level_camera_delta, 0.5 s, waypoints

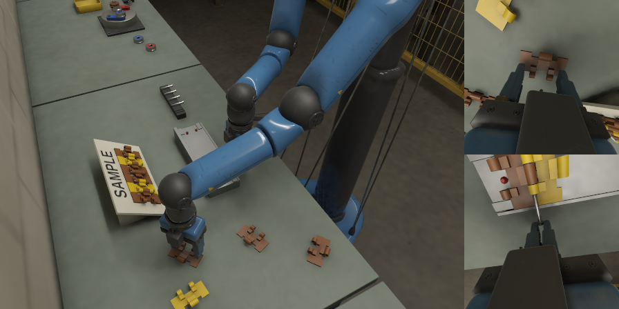R 26 748 723, 0 100 0, -45 0 89, 9. L -110 770 434, 0 100 1, -91 0 42, 58. Base. Camera 797, 0 71 70, 100 0 0

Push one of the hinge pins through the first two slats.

R468500484500500500491 L500509500500500500500 B500500500
